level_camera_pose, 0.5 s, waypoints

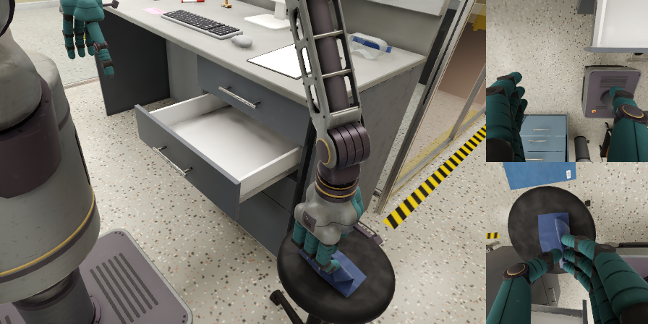R 243 670 532, 12 99 9, -79 15 -60, 0, tips 0 -27 230, 37 0 233, 0 2 233, -37 2 233. L -507 444 1162, 0 100 0, 67 0 -74, 202, tips 0 120 232, 37 -117 234, 0 -117 234, -37 -117 234. Camera 1324, 3 60 80, 100 -6 0
R561667383512599509421515440000t500500500i500500500m500500500r500500500 L373611540500600500567500426202t500500500i500500500m500500500r500500500

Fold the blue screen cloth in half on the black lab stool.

R557668380514598511422518440000t500502499i500501500m500499499r500501500 L374611541500600500567500426202
